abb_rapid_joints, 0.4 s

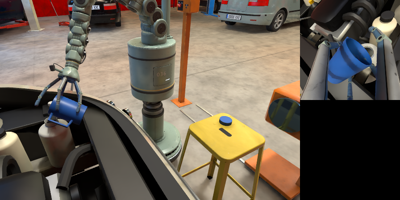R joints 82 18 18 26 89 8 5, 193 -570 806, 54 -45 -71, -69 25 -68, 116, tips 0 -46 198, 95 -31 192, 34 47 199, -52 72 194, -79 -26 194. Torso joints 107. Camera 1031 -540 1271, -77 39 -51, 46 89 -2
MoveAbsJ [81.6,18.4,17.8,26.4,89.0,7.7,4.9], vmax, fine, tool0;
g_MoveTo 115.8;
Set_thumb [0.0,-45.7,198.2];
Set_index [95.1,-30.9,191.6];
Set_middle [34.1,47.0,198.6];
Set_ring [-52.0,71.6,193.5];
Set_little [-79.4,-25.8,194.5];
Set_torso [107.3];

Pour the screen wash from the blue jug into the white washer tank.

MoveAbsJ [90.4,19.8,5.9,24.4,82.9,11.3,29.3], vmax, fine, tool0;
g_MoveTo 100.8;
Set_thumb [0.0,-22.4,194.2];
Set_index [95.0,-31.0,191.6];
Set_middle [22.6,30.7,197.7];
Set_ring [-41.0,56.3,196.7];
Set_little [-73.7,-20.9,195.7];
